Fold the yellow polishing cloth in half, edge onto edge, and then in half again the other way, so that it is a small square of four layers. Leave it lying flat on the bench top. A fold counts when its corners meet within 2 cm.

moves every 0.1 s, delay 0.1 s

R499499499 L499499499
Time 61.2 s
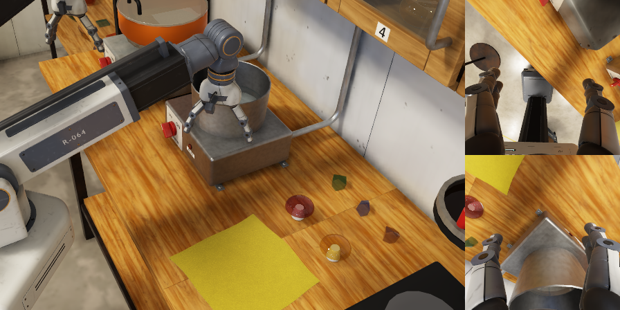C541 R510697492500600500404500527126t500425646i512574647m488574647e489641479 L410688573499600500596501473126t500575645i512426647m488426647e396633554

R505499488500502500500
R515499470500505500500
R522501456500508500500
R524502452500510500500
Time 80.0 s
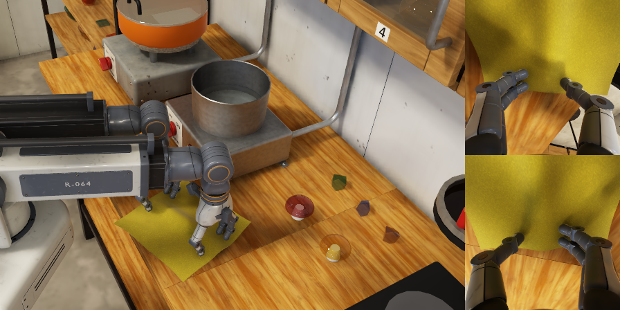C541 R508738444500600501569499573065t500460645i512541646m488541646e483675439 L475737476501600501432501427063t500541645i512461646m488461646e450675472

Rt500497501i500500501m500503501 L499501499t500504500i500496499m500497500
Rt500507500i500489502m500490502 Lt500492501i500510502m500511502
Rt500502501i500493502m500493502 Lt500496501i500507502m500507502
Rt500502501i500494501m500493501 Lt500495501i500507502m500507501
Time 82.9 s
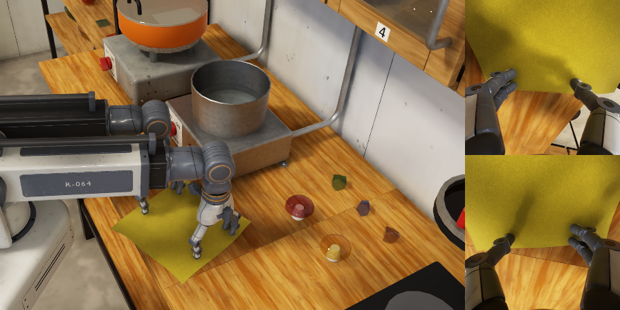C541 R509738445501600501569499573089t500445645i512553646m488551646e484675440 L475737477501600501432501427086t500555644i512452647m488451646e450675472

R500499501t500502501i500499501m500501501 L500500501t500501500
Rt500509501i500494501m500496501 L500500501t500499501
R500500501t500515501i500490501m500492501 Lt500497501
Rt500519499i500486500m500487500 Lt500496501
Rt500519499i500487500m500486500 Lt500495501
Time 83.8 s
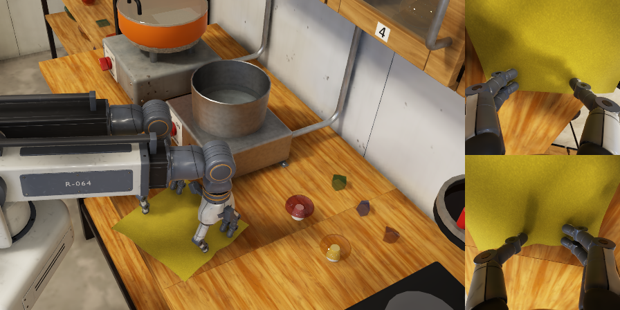C541 R509738445501600501569498573049t500469644i512536646m488535646e484675440 L476737477501600501432501427078t500550645i512455647m488455646e451675472

Ri500496500m500496500 Li500503500
hold
Rt500499501m500499501 L499499500t500493500i500506500m500505500
R499499500t500493501i500504501m500505501 L499497500t500483499i500513499m500513499
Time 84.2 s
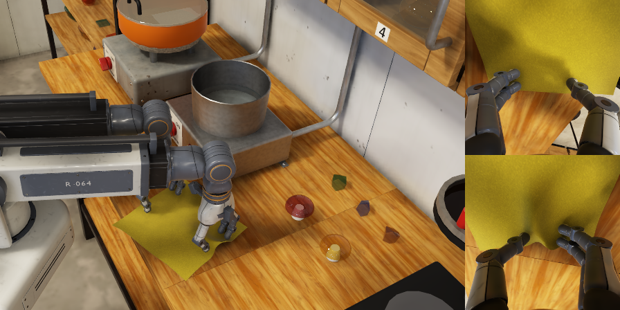C541 R509738445501600501569499573043t500471645i512532646m488530646e484675440 L476737477501600501432501427071t500546645i512458647m488458646e451675472

Rt500486501i500510501m500512501 L499495500t500472496i500521497m500521497
R500499501t500483500i500513500m500515500 L499493499t500499500i500499500m500499500
Rt500485500i500513500m500515500 L497494498t500508501i500493501m500493501
Rt500489500i500510500m500512500 L496496497
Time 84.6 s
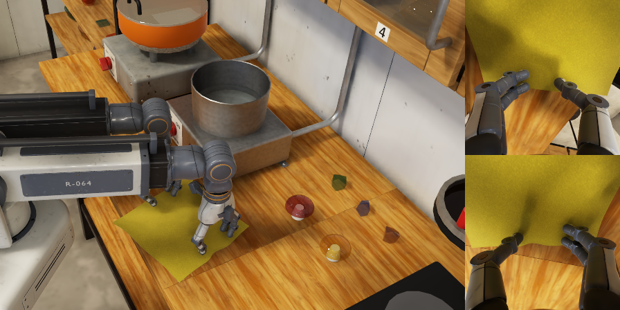C541 R510738445501600501569499573070t500456645i512543647m488542646e484675440 L475735477501600501432501427052t500534645i512466646m488466646e450674472

R499499501t500492500i500504500m500509500 L496497497
hold
Rt500497500m500504500
R499498500t500505500i500498500m500497500
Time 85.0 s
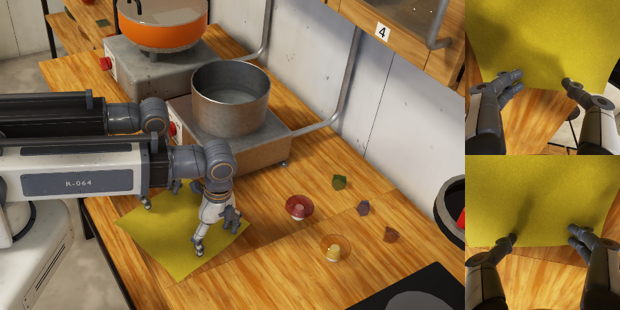C541 R510738446501600501569499573082t500449645i512547647m488550646e484675440 L475735476501600501432501427061t500540645i512461647m488462646e449673471

R499496500t500515500i500491500m500488500
R499492500t500525497i500483499m500480499 L498499499
R497491498t500529495i500479498m500477498 L497499498
R494492496t500497500i500499500m500499500 L497499497
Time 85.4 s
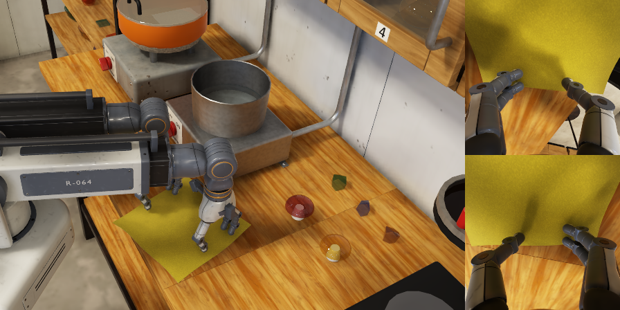C541 R509736446500600501569499573044t500472643i512533646m488533646e484673440 L474735476501600501432501427061t500540645i512461647m488462646e449673471

R493495494 L497499498
R493497495i500509501m500509501 L498499498
R495499497 L498499499
hold
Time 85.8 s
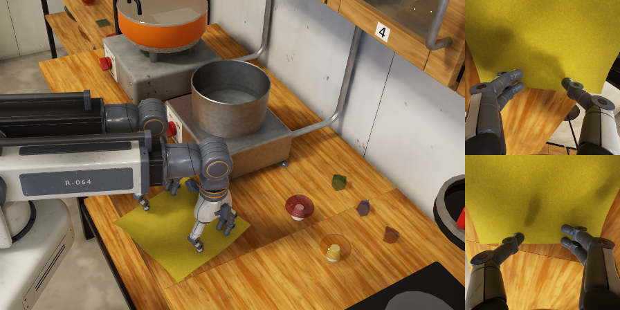C541 R507735444501600501569499573061t500460645i512538647m488538646e482672439 L474735475501600501432501427061t500540645i512461647m488462646e449673470

hold
R498503498 L499502500
R498507497 L499505500
R498508497 L499506500
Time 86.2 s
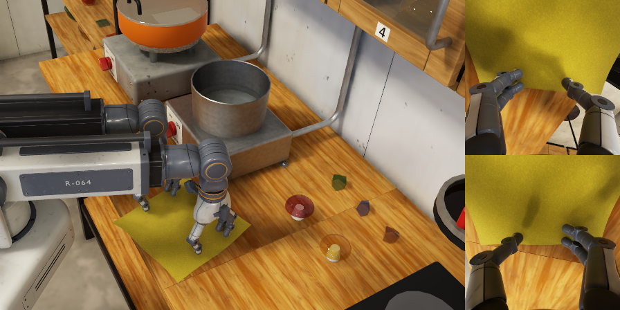C541 R507737443501600501569499573062t500460645i512538647m488539646e482674438 L474736475501600501432501427061t500540645i512461647m488462646e449674470

R499505499 L499504500
R499502500 L499502500
R499501500
hold
Ri500501500
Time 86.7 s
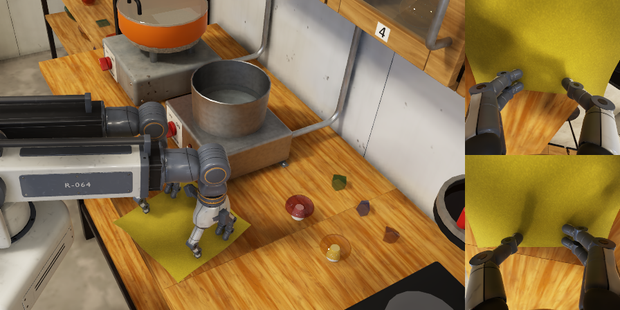C541 R507738443501600501569499573062t500460645i512539646m488539646e481675438 L474737475501600501432501427061t500540645i512461647m488461646e449675471

Lt500501501
Rt500505500i500495500m500495500 Lt500495500i500505500m500505500
hold
Lt500495500i500505500
Rt500505500i500495500m500495500 Lt500495500i500505500m500505500
R499501500i500495500m500495500 Lt500495500i500505500m500505500
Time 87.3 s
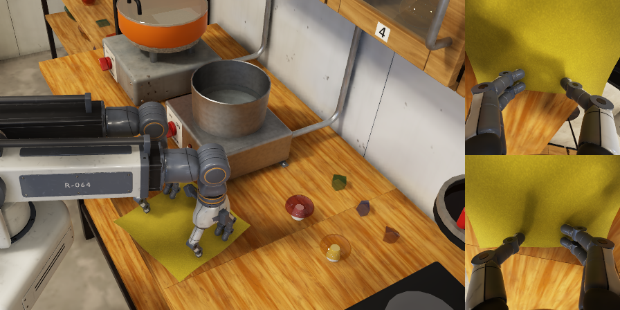C541 R507738443501600501569499573055t500464645i512536646m488536646e481675438 L474737475501600501432501427055t500537645i512465647m488465646e449675470

Rt500504500i500495500 Li500505500m500505500
Rt500504500i500495500m500495500 Lt500495500i500505500m500505500
Rt500504500i500495500 Li500505500m500505500
Rt500504500i500495500m500496500 Lt500495500i500505500m500505500
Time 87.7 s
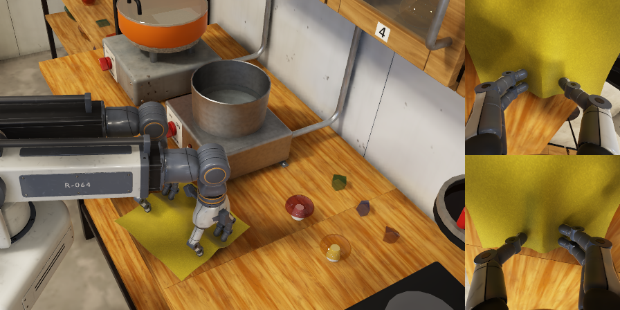C541 R507738443501600501569498573047t500468645i512532646m488532646e481675438 L474737475501600501432501427046t500534645i512470647m488470646e449675470

Rt500504500i500495500m500496500 Lt500495500i500505500m500505500
Rt500504500i500495500m500496500 Li500505500m500505500
Rt500504500i500495500m500496500 Lt500495500i500505500m500504500
Rt500504500i500495500m500496500 Li500505500m500504500
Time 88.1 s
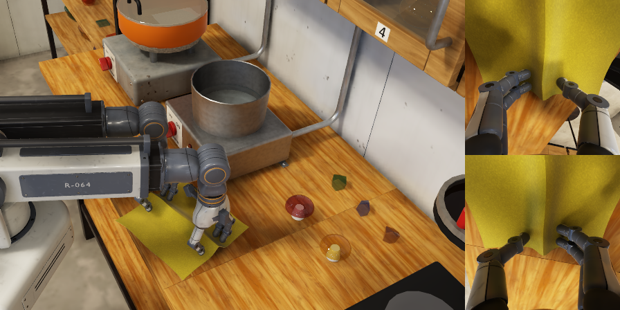C541 R507738443501600501569498573040t500472645i512529646m488529646e481675438 L473737475501600501432501427038t500530645i512475647m488476646e449675471

Rt500504500i500495500m500496500 Lt500495500i500505500m500504500
Rt500504500i500495500m500496500 Lt500495500i500505500m500504500
Rt500504500m500496500 Li500505500m500504500
Rt500504500i500496500m500496500 Lt500496500i500505500m500504500
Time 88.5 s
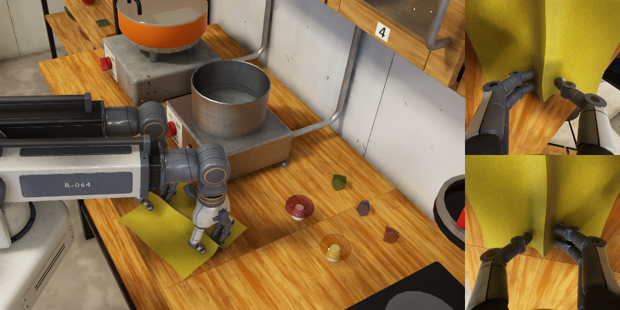C541 R507738443501600501569498573031t500476645i512525646m488525646e481675438 L473737475501600501432501427029t500526645i512480647m488480646e449675471

Rt500504500i500496500 Lt500496500i500505500m500504500
Rt500504500i500496500m500496500 Lt500496500i500505500m500504500
Rt500504500i500496500 Lt500496500i500505500m500504500
Rt500504501i500496501m500497501 Lt500496501i500506500m500504501
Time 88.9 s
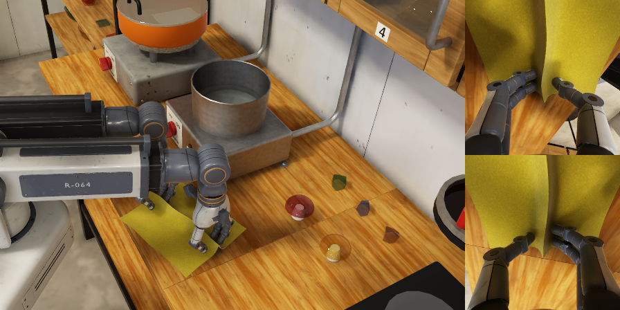C541 R507738443501600501569499573024t500481645i512521646m488521646e481675438 L474737475501600501432501427020t500522645i512485647m488485646e449675470

Rt500504501i500496501m500497501 L499502500500500500500t500496501i500506500m500504501
Rt500505500i500496500m500496500 Lt500496500i500506500m500505500
Rt500506500i500494500m500495500 Lt500494500i500506500m500506500
Rt500506500i500494500m500495500 Lt500494500i500506500m500506500
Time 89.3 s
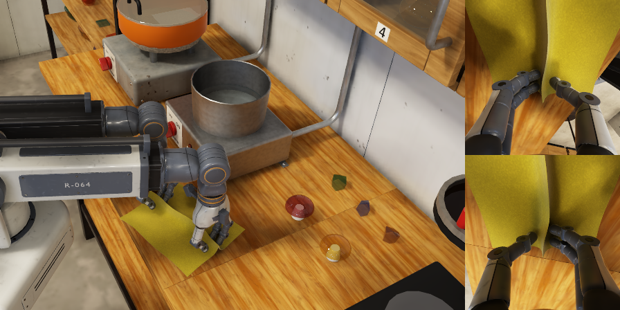C541 R507738443501600501569499573016t500485646i512518647m488518646e481675438 L473737475501600500432501427011t500519646i512491647m488490647e449675471

Rt500506500m500496500 Li500506500m500505500
Rt500506500i500495500m500495500 Lt500495500i500506500m500506500
Rt500506499i500495500m500495500 Lt500499499i500506499m500506499
Rt500506499i500495500 Lt500496498i500504498m500503498
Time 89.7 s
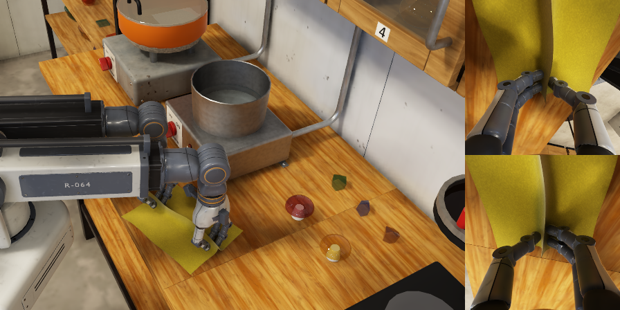C541 R507738443501600501569499573005t500491646i512512647m488513647e481675438 L473737475501600501432501427003t500515646i512495648m488496647e449675471

Rt500506500i500495500m500495500 Lt500491497i500507497m500505497
Rt500501500i500494500m500495500 Lt500488496i500508496m500506497
Rt500501499i500499499m500494499
Rt500506497i500496498m500496498
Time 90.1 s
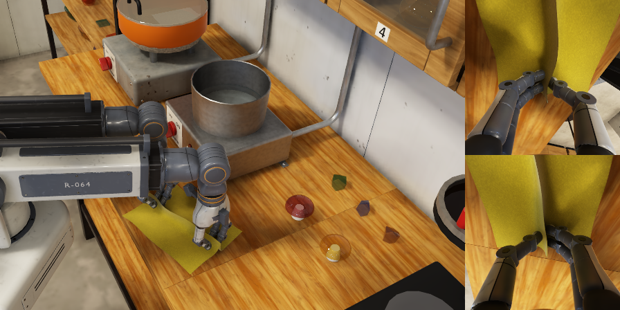C541 R507738443501600501569499573002t500491647i512510647m488510647e481674438 L473737475501600500432501427000t500514645i512497647m488497646e449675471

Rt500510496i500494497m500495497
Rt500513495i500491497m500493497
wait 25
Rt500516493i500488496m500489496 Lt500486495i500511495m500509496
R500501501t500519491i500486494m500486495 L500501501t500483492i500513493m500512494
R501494501500501499500t500519490 L502494501501501499500i500514493
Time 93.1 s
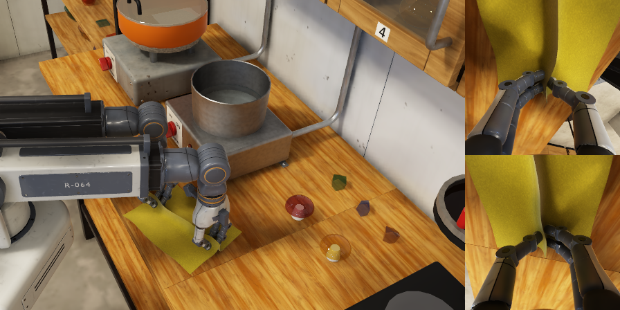C541 R507738443501600501569499573000t500493646i512510647m488510647e481675438 L473737475501600501432501427000t500513645i512496647m488497646e449675471

R503486500500502499500i500486494m500487494 L504486502501503499500
R506478498501504499500 L508479502502504498500
R509475497502505499500 L513476504503505497500
R513475497502507498500 L520475505504507495500
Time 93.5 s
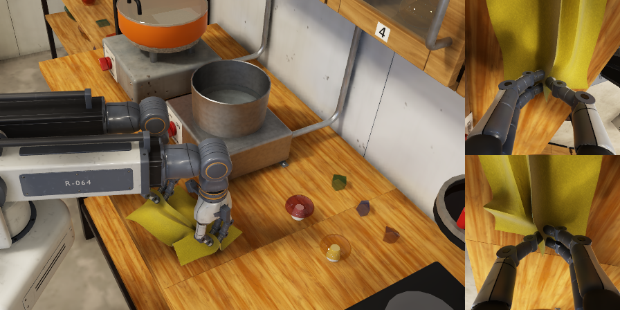C541 R509732443502600502571498570000t500494646i512509647m488510647e483669437 L476732475503600502429504430000t500513645i512497647m488498646e450670470

R516475496503509497500 L526475507505510493500
R520475496503511496500 L533476508505512491500
R523477495504513495500 L539477510506514490500
R526479496503514494500 L543480511506514488500
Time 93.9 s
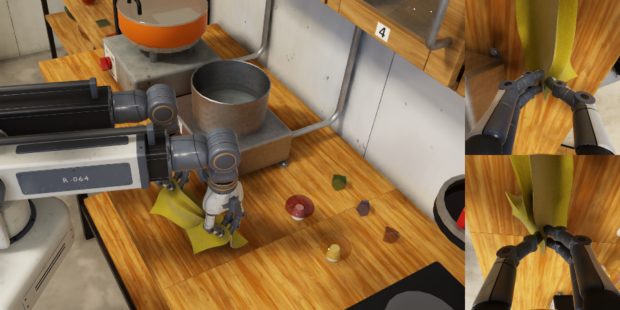C541 R516723441506600505580492560000t500494646i512509647m488510647e487662434 L488722478513599507421515441000t500512645i512496647m488498646e457662470

R527482496503515494500 L545483511507515487500
R528484498503514494500 L546485511508514486500
R529486499504513493500 L546487511508513485500
R528488500504511493500 L543490511508511483500
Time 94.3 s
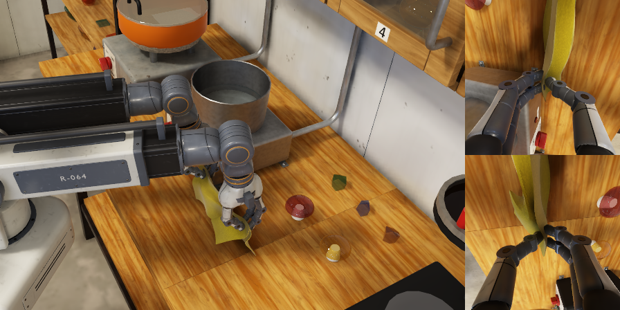C541 R527716440515599507589483542000t500494646i512509647m488510647e493658433 L507716481532594511415534459000t500512645i512496647m488498646e464660471

R527490501503510493500 L539492510509510482500
R526492502502508493500 L535493509509508481500
R525493503502506493500 L533494509508506481500
R525494503502505492500 L530496510508504480500t500484493
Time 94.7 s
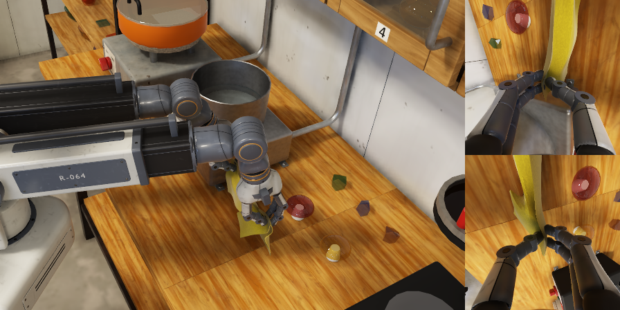C541 R539713440525596508592473530000t500494646i512509647m488510647e499656433 L524713484555582515422557474000t500512645i512496647m488498646e466664471

R525494504502503492500 L528497510508502479500
R525495505502502492500 L526497509507501479500
R523496505502500492500 L522498509506501480500
R515497503 L513498507504500486500
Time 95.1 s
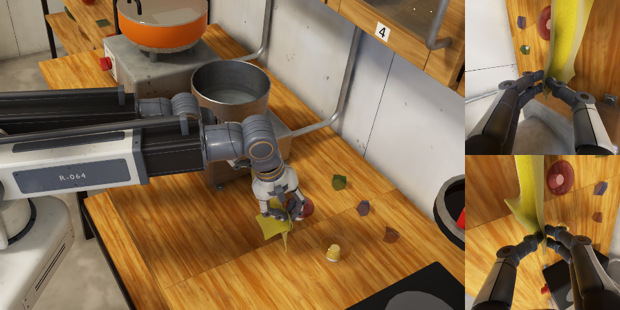C541 R549711442535593510590463525000t500494646i512509647m488510647e503656434 L537711486575563519439578482000t500512645i512496647m488498646e466673471

hold
R500499499500500499500
L497499502501500500500
L498500503
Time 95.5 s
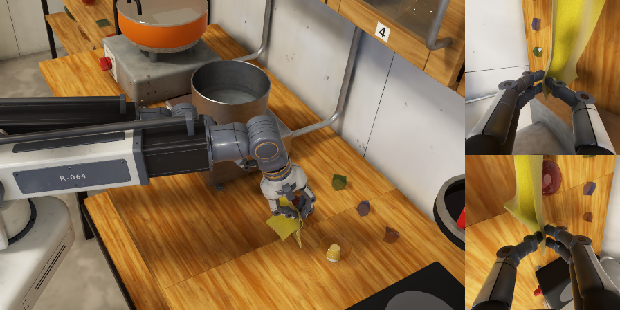C541 R552710443538592511588460524000t500494646i512509647m488510647e504657434 L540711487581556520446583484000t500512645i512496647m488498646e466676471

hold
hold
hold
hold
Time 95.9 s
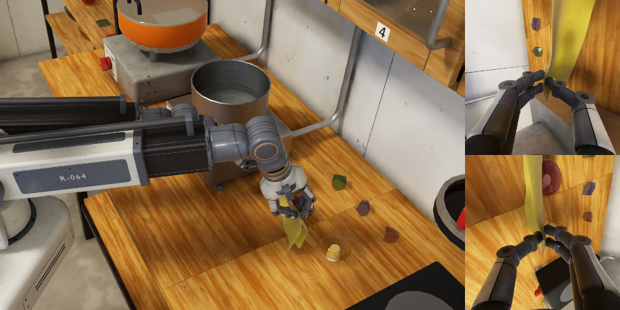C541 R552711443539592511588460524000t500494646i512509647m488510647e504657434 L540711487581556520446583485000t500512645i512496647m488498646e466676471

hold
hold
hold
hold
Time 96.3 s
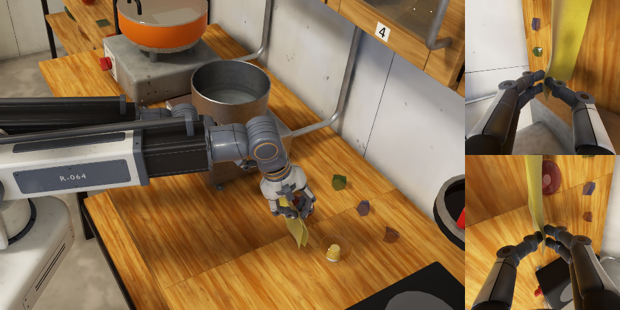C541 R552711443539592511588460524000t500494646i512509647m488510647e504657434 L540711487581556520446583485000t500512645i512496647m488498646e466676471

hold
hold
hold
hold
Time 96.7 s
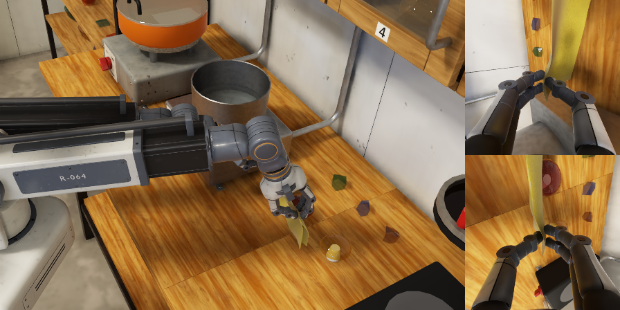C541 R552711443539592511588460524000t500494646i512509647m488510647e504657434 L540711487581556520446583485000t500512645i512496647m488498646e466676471

hold
hold
hold
hold
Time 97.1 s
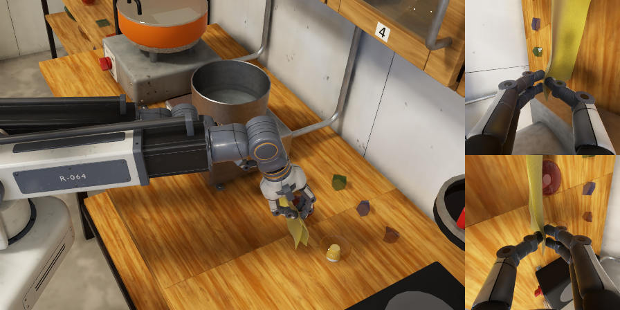C541 R552711443539592511588460524000t500494646i512509647m488510647e504657434 L540711487581556520446583485000t500512645i512496647m488498646e466676471

hold
hold
hold
hold
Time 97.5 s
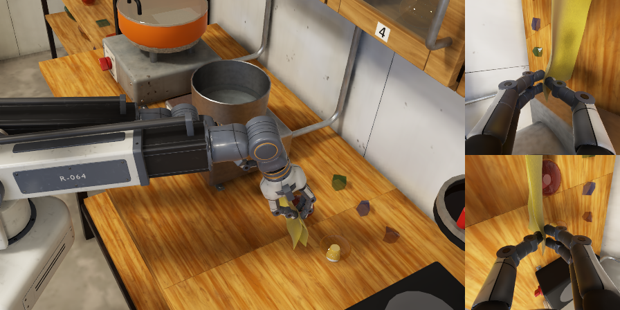C541 R552711443539592511588460524000t500494646i512509647m488510647e504657434 L540711487581556520446583485000t500512645i512496647m488498646e466676471

hold
hold
R493507497501500499500 L493504501499500504500
R488514495502500498500 L488510500497500508500
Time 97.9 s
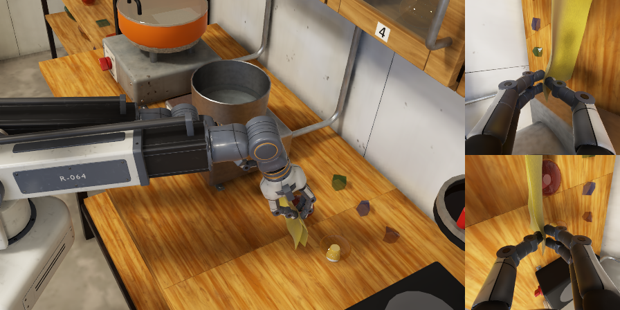C541 R552711443539592511588460524000t500494646i512509647m488510647e503657433 L540711487580556520446583485000t500512645i512496647m488498646e466676471

R480518492504500497500 L482512498496499513500
R475516491506499497500 L478511496495499516500
R473516489507500497500 L475512494495500517500
R473518490507500497500 L474516495495500516500
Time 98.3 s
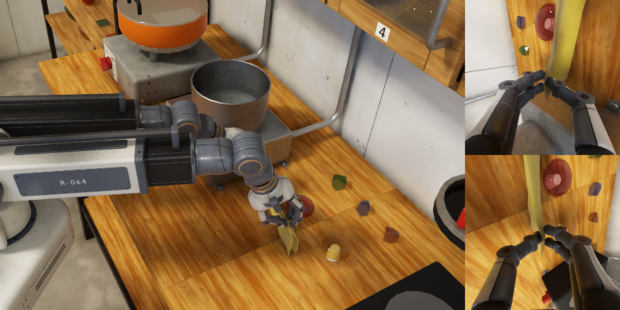C541 R545717440542589517587455521000t500494646i512509647m488510647e492664428 L533716485569570517432571481000t500512645i512496647m488498646e466672471

R474521490508500499500 L475521495495500514500
R475523491508500501500 L477524496496500512500
R477523491507499504500 L477525495497500508500
R477523491505499506500 L477525496
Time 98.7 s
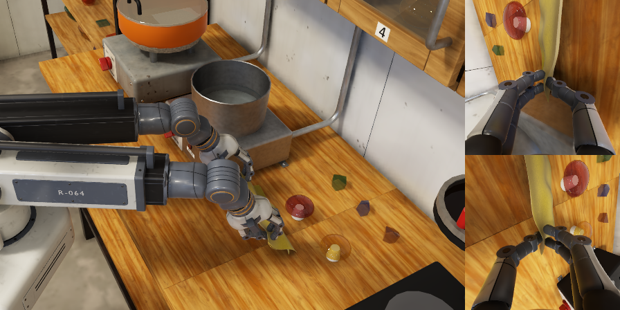C541 R535726438543586526586452516000t500494646i512509647m488510647e483673422 L523725483556582513421557478000t500512645i512496647m488498646e464675471

R479521492504498508500 L478522496499500501500
R480518493503498508500 L480520496
R483514494502498507500 L482516497499500500500
R484510494501498506500 L484512497
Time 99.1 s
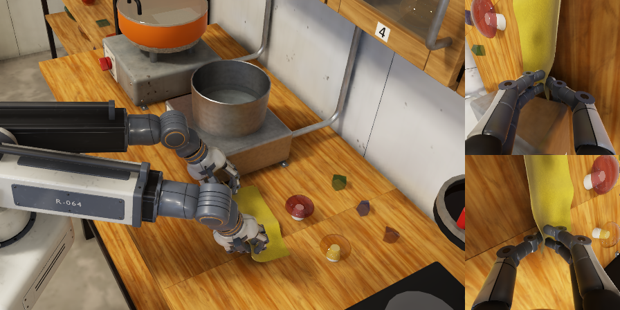C541 R527734435534588532590460515000t500494646i512509647m488510646e481677417 L516733480554583512420556478000t500512645i512496647m488498646e457681470

R490505496500499504500 L489507499
R495502498 L494503500500500500500
hold
hold
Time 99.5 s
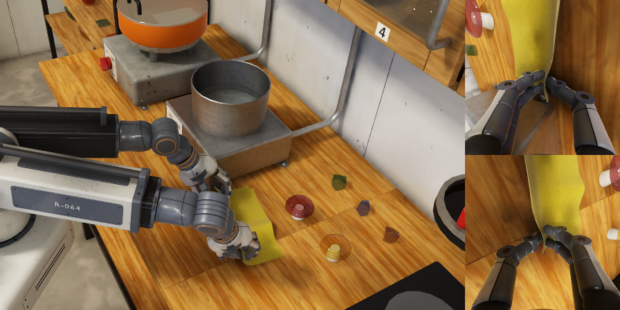C541 R524737434530590533592464515000t500494646i512509647m488510646e481678417 L513736480555583511420556477000t500512645i512496647m488498646e455683469

R498499499
R497499499500499501500 L496499501
R494499498499499503500 L493499500
R492499497499499504500 L491499500
R491499497499498504500 L491499500
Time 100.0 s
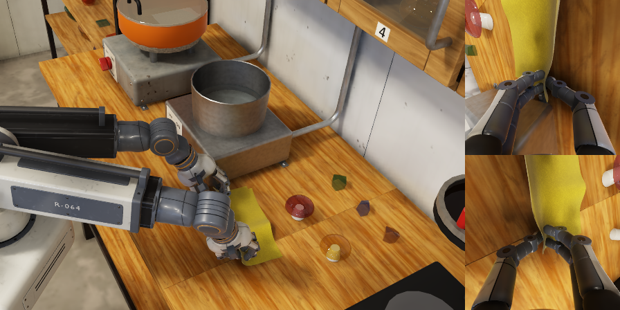C541 R523737434527591532593467516000t500494646i512509647m488510646e481678416 L511736479555583511420556477000t500512645i512496647m488498646e453683469

R493499498 L493500500499500500500
R496499499499499501500
L497500502
hold
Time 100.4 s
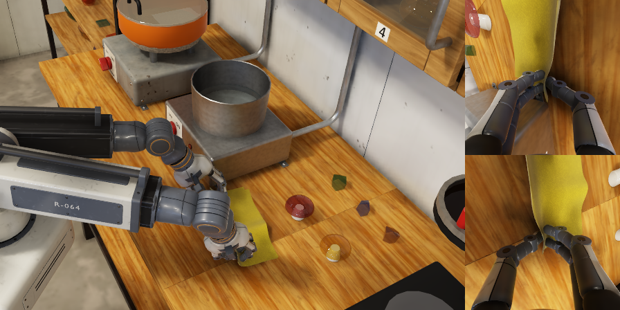C541 R521737434525591532593469517000t500494646i512509647m488510646e481677416 L510736479555583510420556477000t500512645i512496647m488498646e452683469

hold
R495498498500499502500t500517491
R492497497500498503500t500506496i500496497m500497498
R490496496501498504500t500484500i500514500m500514501
R488494496501498505500t500472500i500525500m500523501
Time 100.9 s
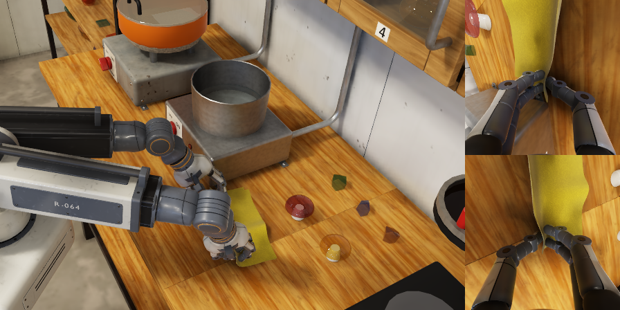C541 R520736433522592533594471518000t500494646i512510647m488511646e481677415 L510736479555583510420556477000t500512645i512497647m488498646e452683469

R487491496501498506500t500472500i500526500m500525500
R487488497501499506500t500479499 L498499500501501500500
R491483499501505506500t500490499m500509499 L498497499505506498500
R495477502501512507500 L498495499509512495500
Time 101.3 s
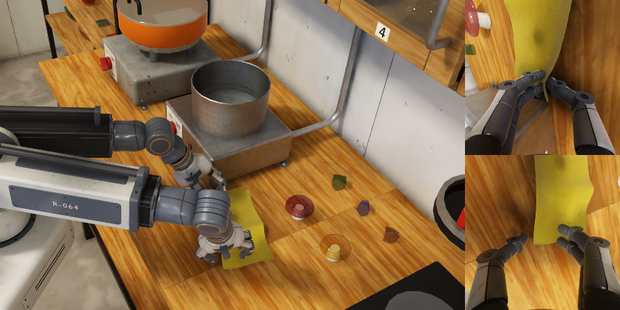C541 R515733432515593534596478519054t500464645i512535647m488535646e481673414 L510736479555583510420556478000t500512645i512497647m488498646e451683469

R499475505501517508500 L498494499511515493500
R501475508501519507500 L497494499512515493500
R502476511500520506500 L498494498512515493500
R503477514500520504500 L498494498513514493500
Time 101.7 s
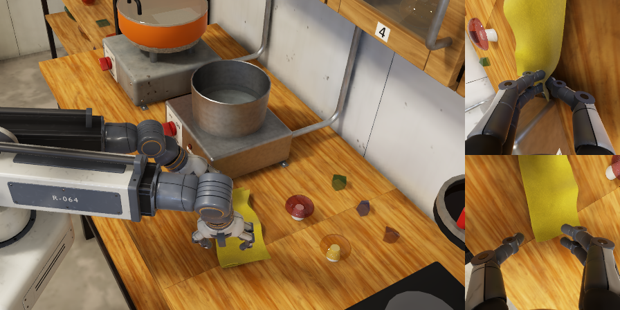C541 R515723434514594532599487495058t500462645i512537647m488537646e482665417 L509734479564576510424564503000t500512645i512497647m488498646e445685469

R504479516500520503500 L498494499513514493500
R505480517500520502500 L497494498513514493500
R505481519500520502500 L498494498513514493500
R505483521500520501500 L498493497514513493500
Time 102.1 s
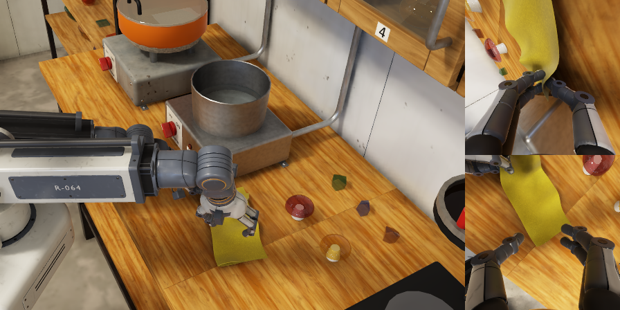C541 R518715440518594528594492468058t500462645i512537647m488537646e481659424 L509732478574567509434569529000t500512645i512497647m488498646e439688469

R506484523501520500500 L498493497514512493500
R506486524501520499500 L498493496514512492500
R505488525501520499500 L498493496515512492500
R504490525502520499500 L498493495515511492500
